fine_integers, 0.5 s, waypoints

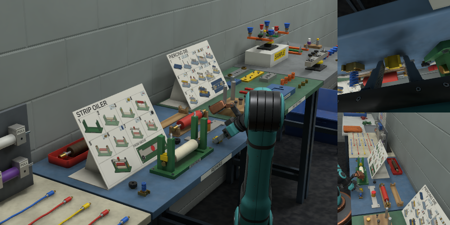R 268 -306 839, 72 -19 -67, 25 97 0, 43. Base. Camera -169 1783 1724, 28 -90 -34, -95 -30 0
26813,-30633,83932,2946,22863,-1306,4300,0,0,0

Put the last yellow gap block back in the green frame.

26814,-30612,83935,3008,22837,-1299,16,73,85,-1
